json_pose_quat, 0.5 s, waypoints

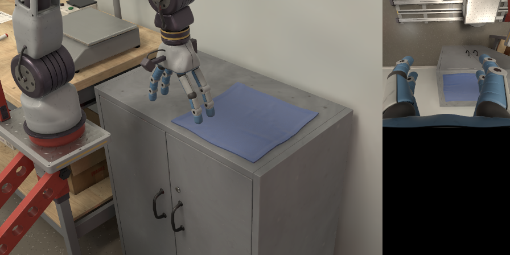R 340 -448 1173, 0 0 -100, 0 100 0, 126, tips 18 -72 147, 18 73 147, -18 73 147, -18 -73 147. Base. Camera -314 -1191 1748, 57 62 -54, 71 -70 -5
{"arm": {"position": [0.340, -0.448, 1.173], "rotation": [0.000, 0.000, 1.000, -0.001], "gripper": 0.126, "thumb": [0.018, -0.072, 0.147], "index": [0.018, 0.073, 0.147], "middle": [-0.018, 0.073, 0.147], "ring": [-0.018, -0.073, 0.147]}, "base": [0.000, 0.000, 0.000]}

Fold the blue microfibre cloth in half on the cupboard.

{"arm": {"position": [0.445, -0.445, 1.152], "rotation": [0.019, -0.008, 1.000, -0.001], "gripper": 0.096, "thumb": [0.018, -0.057, 0.147], "index": [0.018, 0.053, 0.147], "middle": [-0.018, 0.053, 0.147], "ring": [-0.018, -0.053, 0.147]}}
